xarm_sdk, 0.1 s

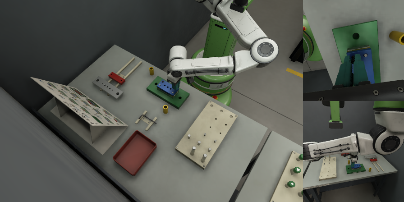R 587 45 86, 0 0 -100, 100 0 0, 9. Base. Camera 1148 389 993, -39 -37 -85, -61 79 -6
arm.set_servo_cartesian([587.0, 44.6, 86.0, -179.9, 0.2, 90.0])
arm.set_gripper_position(81)
base.move(0.0, 0.0, 0.0)

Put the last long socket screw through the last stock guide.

arm.set_servo_cartesian([587.1, 44.7, 80.7, -179.9, 0.2, 90.0])
arm.set_gripper_position(4)
base.move(-0.1, -0.1, 0.0)
